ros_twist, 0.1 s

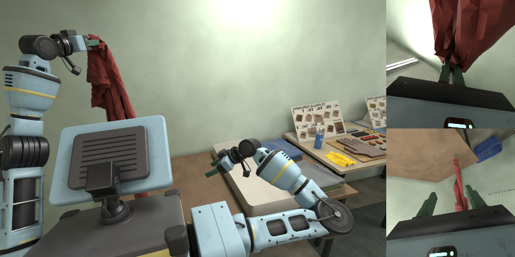R 352 -328 407, 43 66 -62, -84 54 0, 69. L 538 54 958, 85 -53 5, 53 85 0, 8. Base. Camera -312 -165 906, 91 -14 -40, -19 -98 -9

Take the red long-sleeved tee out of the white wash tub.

right_twist: {linear: {x: 0.000, y: 0.000, z: 0.000}, angular: {x: 0.00, y: 0.00, z: 0.00}}
right_gripper: {position: 0.069}
left_twist: {linear: {x: 0.000, y: 0.000, z: 0.000}, angular: {x: 0.00, y: 0.00, z: 0.00}}
left_gripper: {position: 0.007}
cmd_vel: {linear: {x: 0.000, y: 0.000}, angular: {z: 0.00}}
